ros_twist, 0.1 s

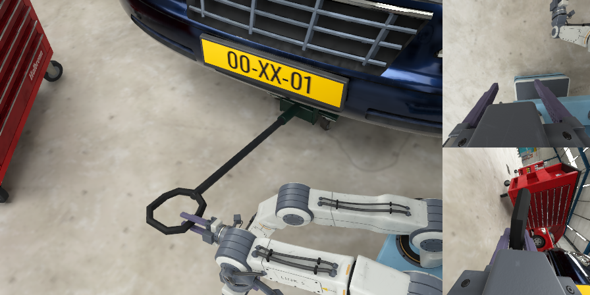R 945 -13 384, 98 3 -18, 18 -31 93, 26. L 557 232 744, 0 0 -100, 0 -100 0, 80. Camera 328 534 1755, 38 -49 -78, -84 -54 -8

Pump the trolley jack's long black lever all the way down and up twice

right_twist: {linear: {x: -0.003, y: 0.058, z: -0.231}, angular: {x: -0.28, y: 0.00, z: 0.00}}
right_gripper: {position: 0.000}
left_twist: {linear: {x: 0.000, y: 0.000, z: 0.000}, angular: {x: 0.00, y: 0.00, z: 0.00}}
left_gripper: {position: 0.080}
